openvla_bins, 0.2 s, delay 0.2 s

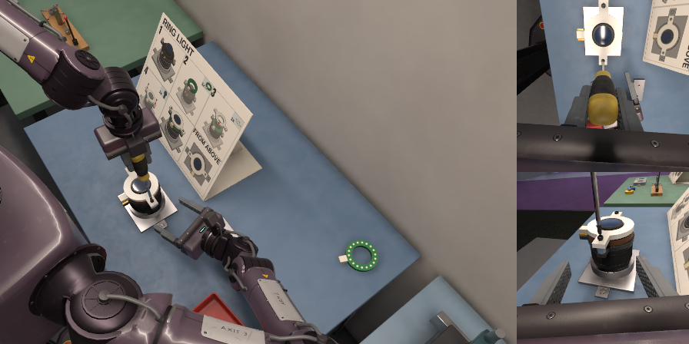R -207 104 1064, -80 -38 46, 58 -68 45, 80. L -248 -23 924, -4 53 85, 85 -43 31, 28. Base. Camera 1937, 4 -53 -85

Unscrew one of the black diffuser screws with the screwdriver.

128 128 128 128 128 128 185 128 129 130 128 135 139 0 128 128 128
